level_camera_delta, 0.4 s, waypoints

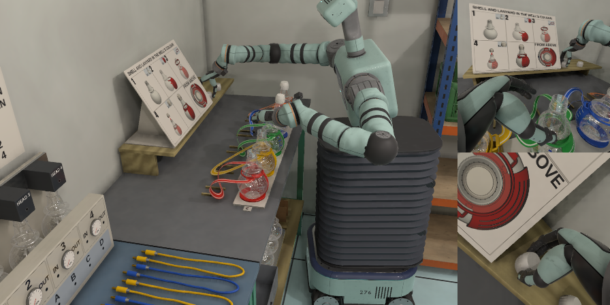R -119 676 1818, 0 100 0, -96 0 27, 30, tips 13 17 104, 20 59 106, 5 60 105. L 110 643 1443, 13 64 76, 97 8 -23, 70, tips 13 2 104, 20 -81 105, 5 -81 105. Base. Camera 1596, -2 47 88, 100 5 0

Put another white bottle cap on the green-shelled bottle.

R511452500501489502485t501514497i499493499m500494498 L500500500500500500501t500500501i500500500m500500500 B500500500
